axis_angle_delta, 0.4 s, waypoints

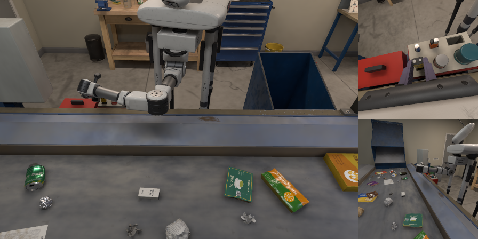R 419 -379 1015, -67 -19 -72, -27 96 0, 25. Base. Camera 1294 300 1756, -72 -19 -67, -26 96 1

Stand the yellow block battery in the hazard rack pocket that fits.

position: 0.4 0.2 -1.9; rotation: -0.14 -0.62 -0.77 0.6; gripper: 0.0
base: 0.0 0.0 0.0
